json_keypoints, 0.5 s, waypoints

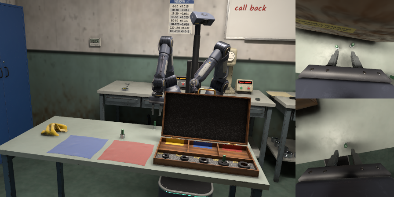R 394 -243 110, 16 -2 -99, -11 -99 0, 40. L 476 17 141, 50 5 -86, 9 -100 0, 40. Base. Camera 2044 -1 636, -95 -18 -24, -19 98 3
{"right": {"points": [374.5, -241.4, 228.5, 396.9, -213.8, 110.1, 390.6, -273.1, 110.1]}, "left": {"points": [415.3, 11.6, 244.6, 478.2, -12.6, 140.9, 473.1, 46.7, 141.0]}, "base": [0.0, 0.0, 0.000]}

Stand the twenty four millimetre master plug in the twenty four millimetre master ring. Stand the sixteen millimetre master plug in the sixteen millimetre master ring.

{"right": {"points": [375.3, -241.6, 225.5, 397.4, -213.8, 107.1, 391.6, -273.1, 107.1]}, "left": {"points": [436.3, -24.5, 198.9, 504.1, -48.4, 98.3, 498.8, 11.0, 98.2]}}
